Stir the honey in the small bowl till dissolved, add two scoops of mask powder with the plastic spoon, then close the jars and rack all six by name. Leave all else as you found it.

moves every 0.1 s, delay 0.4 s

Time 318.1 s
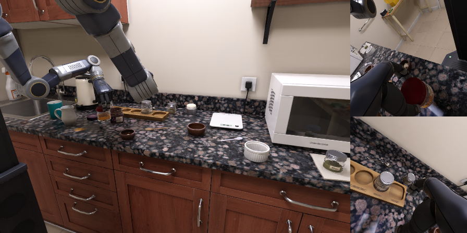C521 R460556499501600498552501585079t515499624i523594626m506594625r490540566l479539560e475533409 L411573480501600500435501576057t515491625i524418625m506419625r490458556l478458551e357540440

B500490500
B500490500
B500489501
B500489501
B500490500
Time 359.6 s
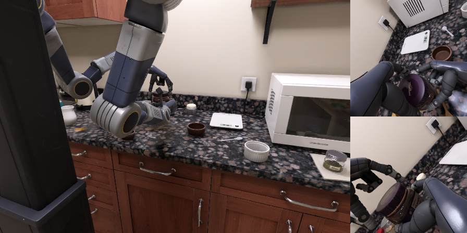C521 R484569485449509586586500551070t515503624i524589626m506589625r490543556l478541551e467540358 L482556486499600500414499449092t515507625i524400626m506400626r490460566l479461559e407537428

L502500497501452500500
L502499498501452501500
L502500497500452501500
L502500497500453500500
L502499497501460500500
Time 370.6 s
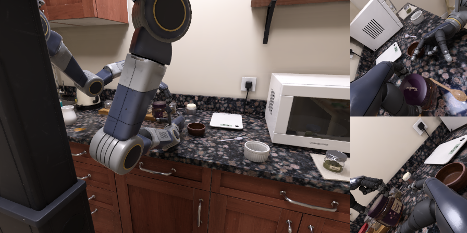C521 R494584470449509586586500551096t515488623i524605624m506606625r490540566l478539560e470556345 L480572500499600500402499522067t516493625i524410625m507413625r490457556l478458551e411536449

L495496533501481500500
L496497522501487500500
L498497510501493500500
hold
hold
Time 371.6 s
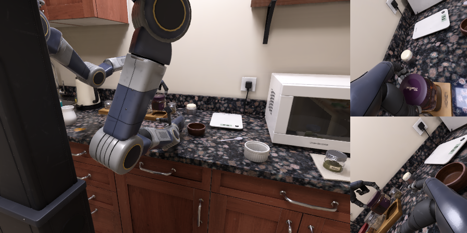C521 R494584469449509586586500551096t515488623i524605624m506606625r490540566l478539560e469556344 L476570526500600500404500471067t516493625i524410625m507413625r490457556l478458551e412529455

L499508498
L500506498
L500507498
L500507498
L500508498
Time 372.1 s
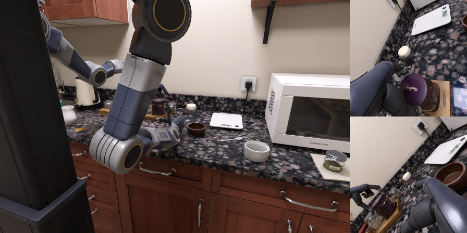C521 R494584470449509586586500551096t515488623i524605624m506606625r490540566l478539560e470556344 L476577527500600497405499469067t516493625i524410625m507413625r490457556l478458551e413528455

L500507498
L500503499
hold
hold
R507491494498501499500 Lt502472497i499514500m500513498
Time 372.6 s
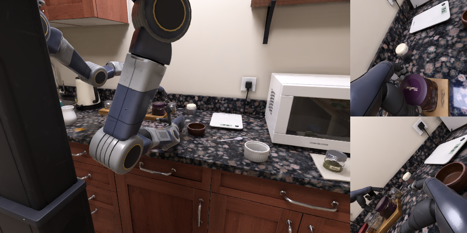C521 R494584470449509586586500551096t515488623i524605624m506606625r490540566l478539560e469556344 L476582527500600497405499469067t516493625i524410625m507413625r490457556l478458551e414529455

R515482489496501498500 Lt500490500i499505500m500505500
R522481486494501497500 Lt500501500i500499500m500499500
R527483485494501497500e518501483 Lt500502500i500498500m500498500
R529484485494502497500e518500486 Lt500502500i500497500m500497500
R530488484493502497500e514499489 L499495498t500503500i500496500m500496500
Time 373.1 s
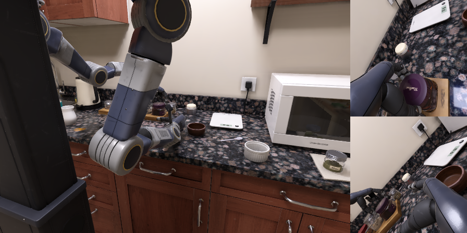C521 R497581467450512586586500550096t515488623i524605624m506606625r490540566l478539560e471556341 L476583527500600497405499469067t516494625i524410625m506413625r490457556l478458551e414528455

R531491483492502496500e503499495 L499490498t500512500i500489500m500489500r500502504l501502502
R533496481490502497500 L499487498t500512499i500492500m500489500r500501503l500501503
R538499479489503496500 L499482497t500508499r500502506l500502506
R543501477488503495500 L500476497t500502500
R546501474487503495500 L500477498r500500504l500500503
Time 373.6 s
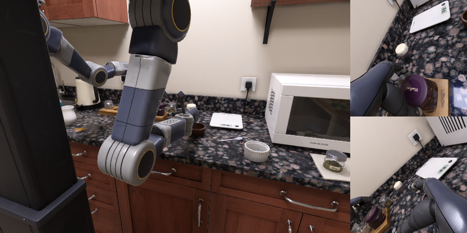C521 R513574459454527585588501548096t515488623i524605624m506606625r490540566l478539560e478555334 L476581526500600497405499469082t515501625i524402626m506406625r490457557l478459552e414528455

R547500472486503495500 L500481499r500500502l501500502
R547499473486503495500 L500489499r500500502
R546498476486503495500 L499495499r500500502
R545497476487503495500 Lr500500502l500500501
R546496473487503495500 Lr500501501
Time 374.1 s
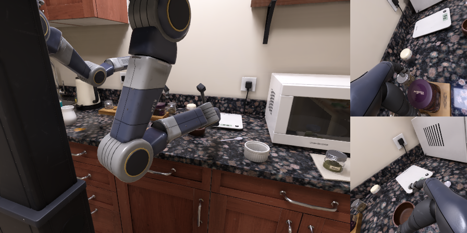C521 R536575446462550578591503542096t515488623i524605624m506606625r490540566l478539560e476557340 L476570526500600498405499469095t515508624i524399625m506398625r490459563l478460558e413528455

R545497471486503495500 Lr500501501
R545497470486503495500
R546499471486503495500
R546500473487503495500
R547500474487503495500
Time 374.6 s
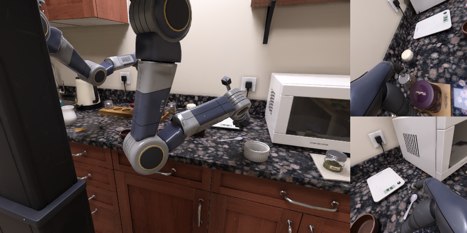C521 R562574432471571564593505536096t515488623i524605624m506606625r490540566l478539560e487561354 L476569526500600497405499469095t515509624i524399625m506398625r490460566l479461559e413528456

R547500475486503494500
R548499475486503494500
R550498475486503495500
R549497475486503495500
R547497477486503494500
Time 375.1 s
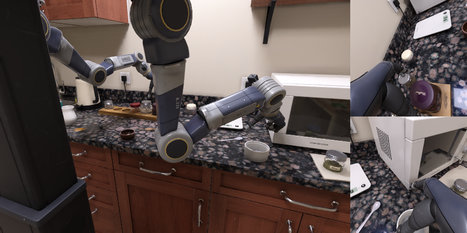C521 R589575417482587546596505529096t515488623i524605624m506606625r490540566l478539560e504561367 L476569526500600497405499469095t515509624i524399625m506398625r490460566l479461560e413528456

R547497477486503494500
R547498475487503494500
R546498475487503494500
R543498477487503495500
R536498482489502496500
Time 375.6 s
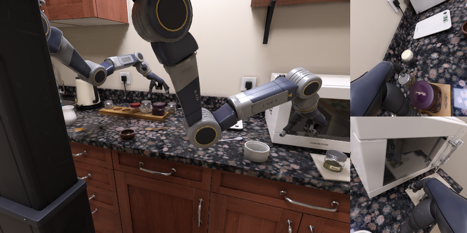C521 R616575403492597522597503523096t515488623i524605624m506606625r490540566l478539560e524554375 L476569526500600497405499469095t515509624i524399625m506398625r490460566l479461560e413528455

R527499488492502497500
R515500493495501498500
hold
hold
hold
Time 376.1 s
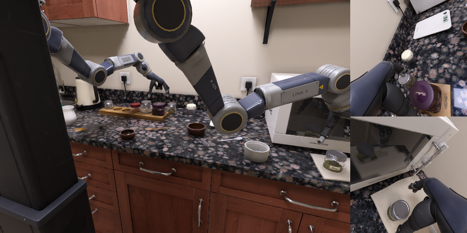C521 R639575391498600502598501519096t515488623i524605624m506606625r490540566l478539560e540545376 L476569526500600497405499469095t515509624i524399625m506398625r490460566l479461560e413528456

L499499499
hold
hold
R498499501
hold
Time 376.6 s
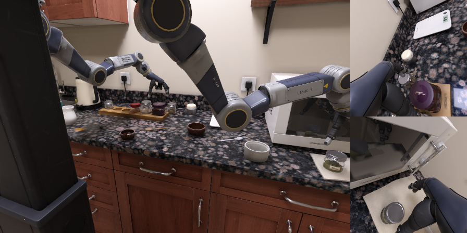C521 R640575390499600500598501519096t515488623i524605624m506606625r490540566l478539560e540544376 L476569526500600497405499469095t515509624i524399625m506398625r490460566l479461560e413528455

hold
hold
R497508499t500508502i500493501m500493500
R496517500i500489501m500489500
R497521500i500494500m500494500
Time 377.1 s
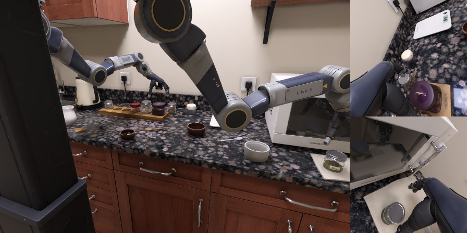C521 R640575391500600500598500519096t515488623i524605624m506606625r490540566l478539560e540545376 L476569526500600497405499469095t515509624i524399625m506398625r490460566l479461560e413528456

R498520499i500496499m500495500
R498519498t500501500i500499500
R497517498
R497509499t500504501i500496501m500496500r500500499l501500499
R498502499t500498499i500499500m501500500r500500499l501500500
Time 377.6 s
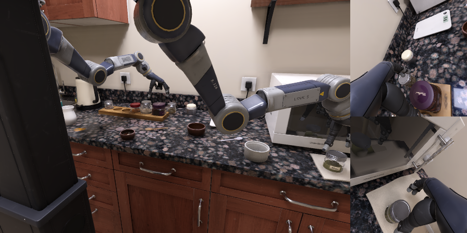C521 R639584391499600500598501519085t515496625i524596625m506597625r490540566l478539560e538546376 L476569526500600497405499469095t515509624i524399625m506398625r490460566l479461560e413528456

Rt500501499m500501500r500499500
Rt500500499r500500501
Rm500500501
Rt500510501i500495500m500494500r500501498l500500499
Rt500501500i500501500m501500500r500500499l500499500
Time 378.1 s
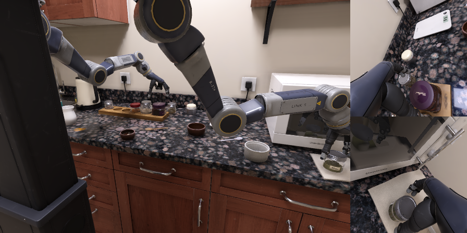C521 R639589391499600500598501519081t515498625i524593625m506594625r490540566l479539560e537547375 L476569526500600497405499469095t515509624i524399625m506398625r490460566l479461560e413528456

R499498499i500502500m500502500
Rr500500501
hold
Rl500501500
hold
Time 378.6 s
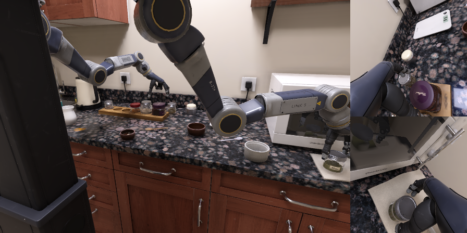C521 R639589391499600500598501519075t515502625i524593625m507592625r490540565l479539560e537547375 L476569526500600497405499469095t515509624i524399625m506398625r490460566l479461560e413528456

Rt500507500i500492500m500492500 L496500494
Rt500511500i500488500m500488500 L493500485
R498498499t500510500i500488500m500488500 L488500473
Rt500510500i500488500m500488500 L483500462e479532478
Rt500509500i500488500m500488500 L481500457
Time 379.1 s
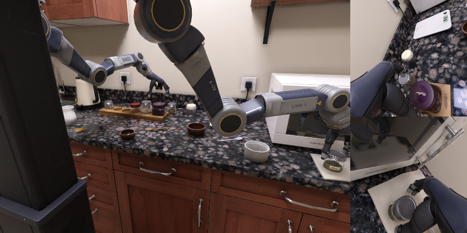C521 R639588391499600500598501519076t515501625i524592625m506593626r490540566l479539560e537547375 L476569525500600497405499469095t515509624i524399625m506398625r490460566l479461560e412529455

Rt500509500i500492500 L481499457
Rt500505499i500499499m500498498 L484498463
Rt501521497i499493499m500493497r500500497l500500498 L489499471
R499494500t502534492i498486497m500487495l501500497 L494499482
R499484500t503535491i498484497m499484495r500500497 L497499492
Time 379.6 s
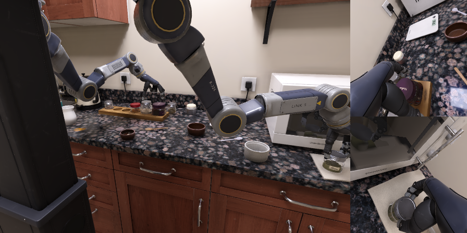C521 R639588391500600500598500519050t515511625i524576626m506577626r490540566l479539560e537548375 L468569506500600498405500469095t515509624i524399625m506398625r490460566l479461560e402545442

R496473501t503536490i498480495m499480494r500500497l501501497
R491464504500499499500r500500497
R481463510500497500500r500500497l500500498e496502501
R468468518500494500500t503536490r500500497l500500498
R459478523500492500500
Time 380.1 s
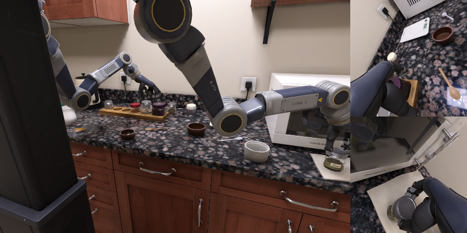C521 R638583391500600500598500518047t515515624i524577625m505577625r490540562l479540556e537547375 L465569498500600498405499469095t515509624i524399625m506398625r490460566l479461560e400550436

R455487526500491501500i498481496r500501497l500501498
R453493527500491501500
R450497528500490501500
R449500528501490501500i497481496r499501499l500501498
R450500527501491501500
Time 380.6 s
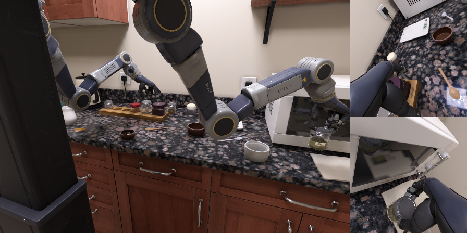C521 R622568401500600500596500529047t515514625i524576625m505576625r490541558l479540553e529552376 L465569498500600497405499469095t515509624i524399625m506398625r490460566l479461560e400549436

R450500527500491501500
R450500527500490501500r500502499
R450499526500490500500
R449499527500491500500
R449499527500491501500
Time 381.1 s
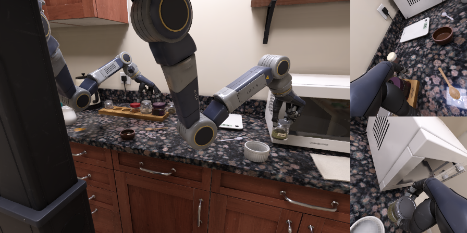C521 R595568416500600500589500545047t515514625i524576625m505576625r490542556l478542551e514558373 L465569498500600497405499469095t515509624i524399625m506398625r490460566l479461560e400549436

R451499526500490501500
R452499526500490501500
R453499527500491501500
R454499528500491500500
R454500528500491500500
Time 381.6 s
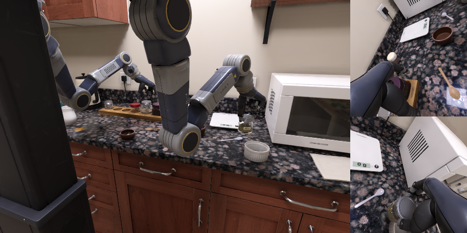C521 R568568431500600500579500561047t515514625i524576625m505576625r490543556l478542550e504561369 L465569498500600497405499469095t515509624i524399625m506398625r490460566l479461560e400549436

R454499527500491501500
R455498525500491501500
R461498521501492500500
R470499514501494500500
R481500508500496500500
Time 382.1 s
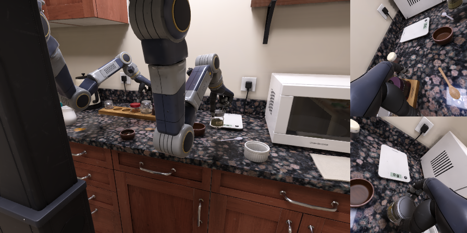C521 R543568446500600499568501573047t515514625i524576625m505576625r490543556l478542550e501561368 L465569498500600497405499469095t515509624i524399625m506398625r490460566l479461560e400549436

hold
hold
R500499499
hold
hold
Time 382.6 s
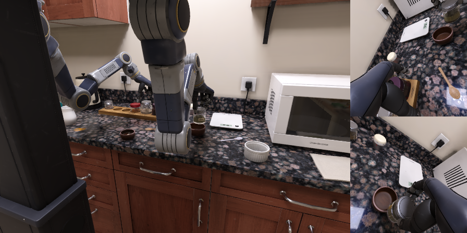C521 R529568454500600499561500580047t515514625i524576625m505576625r490543556l478542550e501561370 L465569498500600497405499469095t515509624i524399625m506398625r490460566l479461560e400549436

L499500499
R500500499 L499500500
hold
hold
L500500499
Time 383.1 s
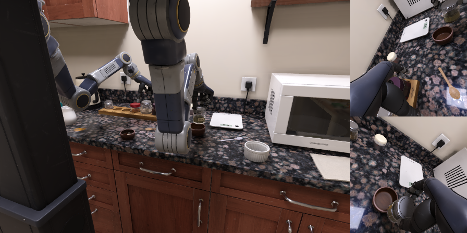C521 R529568454500600500561501580047t515514625i524576625m505576625r490543556l478542550e501561370 L465569498500600497405499469095t515509624i524399625m506398625r490460566l479461560e400549436

Rt502537490i497480496m501482495
hold
B501506504
B502517513
L497500500500500500500 B503530522
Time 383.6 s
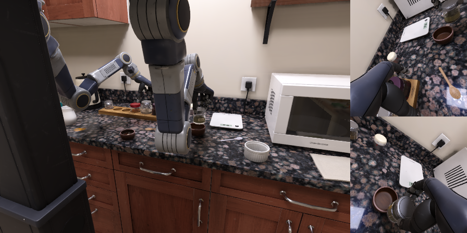C521 R529568454500600500561501580047t515514625i524576625m505576625r490543556l478542550e501561370 L465569498500600497405499469095t515509624i524399625m506398625r490460566l479461560e400549436

B504541530
L492500502 B504550536
B504557541
B505560543
B505560544
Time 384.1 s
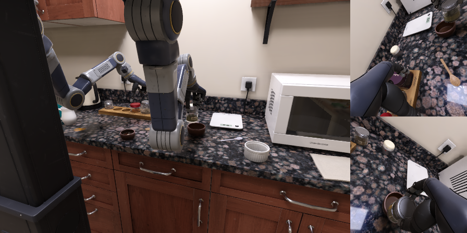C521 R514568464499600500556501583047t514514625i524576626m505577625r490543556l478542550e490561378 L447569504499600498407498463095t515509624i524399625m506398625r490460566l479461560e385549439

B505558543
B504554540
B504547535
B503538528
B503527519
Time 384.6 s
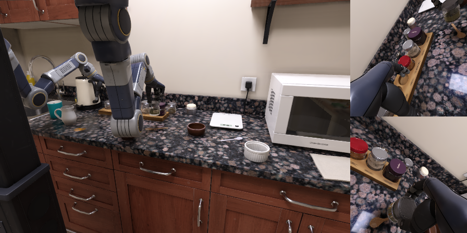C521 R470568485500600499543501590047t514514625i524576626m505577625r490543556l478542550e463561395 L397569515500600497413499450095t515509624i524399625m506398625r490460566l479461560e351549441

B501514510
hold
hold
hold
hold
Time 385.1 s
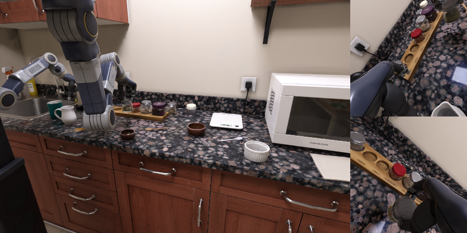C521 R435568495501600499533500594047t514514625i524576626m505577625r490543556l478542550e436561407 L360569518501600497419499441095t515509624i524399625m506398625r490460566l479461560e319549439

hold
hold
hold
hold
R502499498
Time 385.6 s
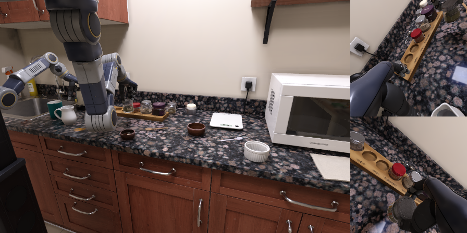C521 R437568495500600499533501594047t514514625i524576626m505577625r490543556l478542550e436561407 L362569518500600497419499441095t515509624i524399625m506398625r490460566l479461560e319549439

hold
hold
hold
R494500509500499500500 L491497499
R488501520500498500500 L484494500
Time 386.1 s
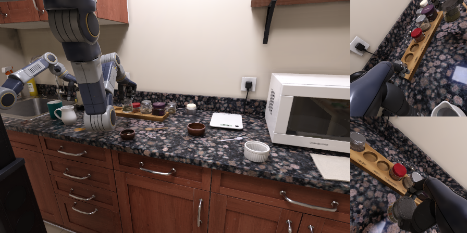C521 R437568495500600500533500594047t514514625i524576626m505577625r490543556l478542550e436561407 L362569518500600497419499441095t515509624i524399625m506398625r490460566l479461560e319549439

R483502530500497500500 L478494500
R479504535500496500500 L475495498
R475504539501495500500 L478496497
R473503541501495500500 L485497497
R474502542501495500500 L492498498
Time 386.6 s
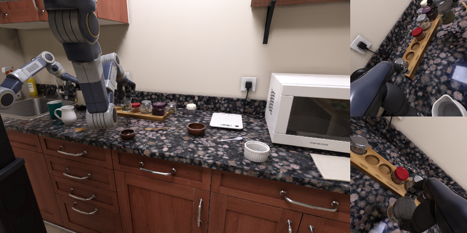C521 R432569503500600499531501595047t514514625i524576626m505577625r490543556l478542550e436560414 L356568518500600498419499441095t515509624i524399625m506398625r490460566l479461560e317549439

R476501542501496500500
R477502542501496501500 L500499499
R477502541501495501500t504536490i497479495m501481494
R478503539501495500500
R478503537501496500500
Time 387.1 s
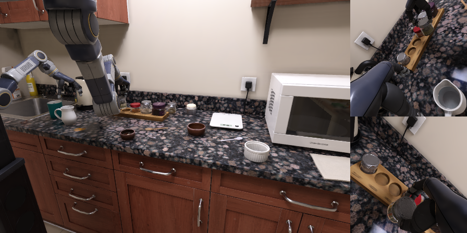C521 R419571526500600499522501598047t514514625i524576626m505577625r490543556l478542550e434552432 L349566517501600498419499441095t515509624i524399625m506398625r490460566l479461560e315549438

R482501529501497500500
R488499520
R494499509501499501500
hold
hold
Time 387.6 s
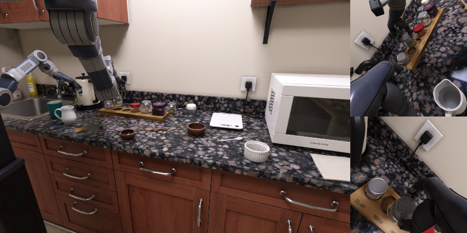C521 R407574547500600499514501599047t515514625i523576626m506577625r490543556l478542550e429540448 L349566518500600497419499441095t515509624i524399625m506398625r490460566l479461560e315549438

hold
hold
R500509501501500499500
R500518502
R501519501500504499500
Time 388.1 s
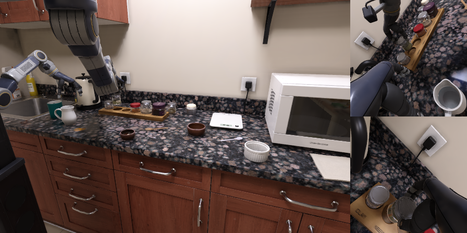C521 R405574549500600499513501599047t515514625i523576626m506577625r490543556l478542550e428538450 L349566517500600497419499441095t515509624i524399625m506398625r490460566l479461560e315549438

R501514500500509499500
R500510499500513499500
R501509498500515500500
R500508498501516500500
R501508499500516500500
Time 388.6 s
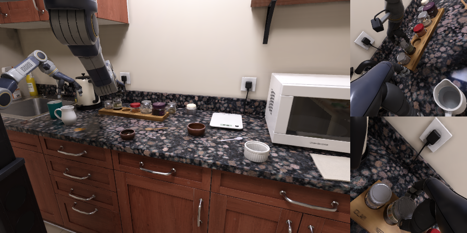C521 R405581551501600500520500598047t515514625i523576626m506577625r490543556l478542550e426537450 L349566517500600497419499441095t515509624i524399625m506398625r490460566l479461560e315549438

R501507499500515500500
R502509499500512500500
R501504499500507500500
R501503498i498482495m500483495
hold
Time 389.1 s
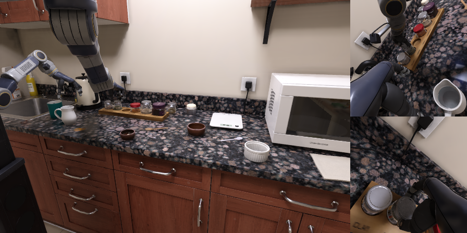C521 R405587550501600499547500588047t515513625i523576625m506576625r490543556l478542550e422533453 L349566517500600497419499441095t515509624i524399625m506398625r490460566l479461560e315549438

hold
Rt502520497i499491498m500491498
Rt501500500i500500501m501500500
Rt500499500i500501500m500502500
Rt500498500i499503500m500503500
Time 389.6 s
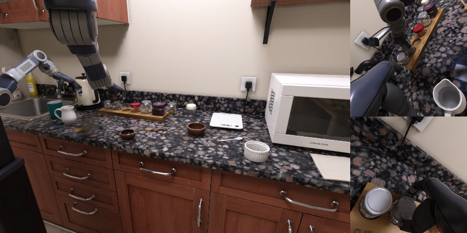C521 R405587551501600499553500585047t514513624i523575625m506576625r490543556l478542550e420531454 L349566517500600497419499441095t515509624i524399625m506398625r490460566l479461560e315549438

Rt500498500i499504500m500504500
Rt500495500i500508500m500507500r500499502l500499501
Rt501490500i501513500m500513500r500496504l501498505
Rt501492500r500499505l500499504
Rt501496500r500499503l501498504
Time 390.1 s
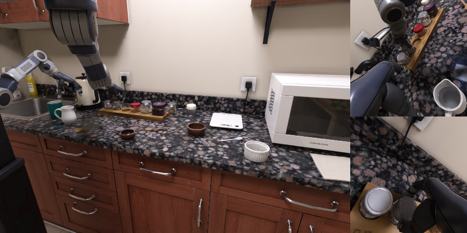C521 R405588551501600499553500585054t514509624i523578625m506579625r490543556l478542550e420532454 L349567518500600497419499441095t515509624i524399625m506398625r490460566l479461560e315549438

Ri500502500r500501504l500499504
R500494499t500501500l501499504
R500484499r500501503
R501473498r500500502
R503466498l500500501
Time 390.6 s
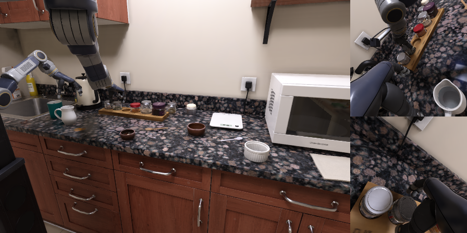C521 R406588551501600499552500585076t515501624i524591625m506592625r490541561l479539556e420532454 L349566517500600497419499441095t515509624i524399625m506398625r490460566l479461560e315549438

R512465498500499500500r500499501
R526467497500498500500r500499501
R539475495500497500500
R546484494500497500500
R551493494500497500500
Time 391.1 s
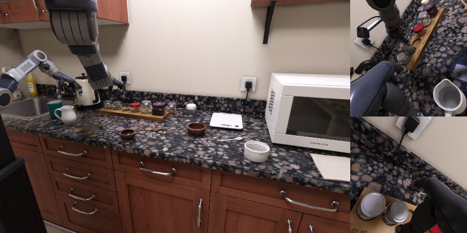C521 R407574551501600500552500586075t515501624i524592625m506592625r490541565l479539559e422532454 L349566517500600497419499441095t515509624i524399625m506398625r490460566l479461560e315549438

R552498495500497500500
R553500496500496500500
R554501495500496500500
R555500495500497500500
R554500497500497500500
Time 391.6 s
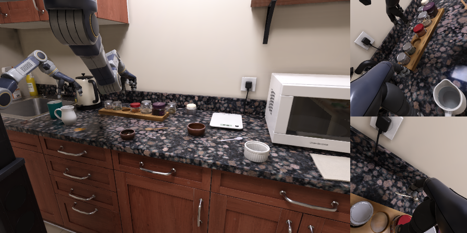C521 R432567549501600500547500588075t515501624i524592625m506592625r490540566l479539560e434538450 L349566517500600497419499441095t515509624i524399625m506398625r490460566l479461560e315549438

R553499498501497501500e524495500
R551499496501497501500e524495499
R551500495500497500500
R551502495500496500500
R549507494501497500500
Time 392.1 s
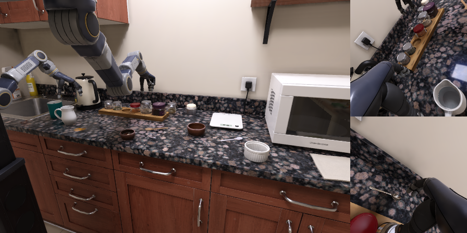C521 R461567548500600500541500591075t515501624i524592625m506592625r490540566l479539560e446538448 L349566517500600497419499441095t515509624i524399625m506398625r490460566l479461560e315549438

R544515494501497500500
R535516495
R523514496500499500500
R512509498
R504503498
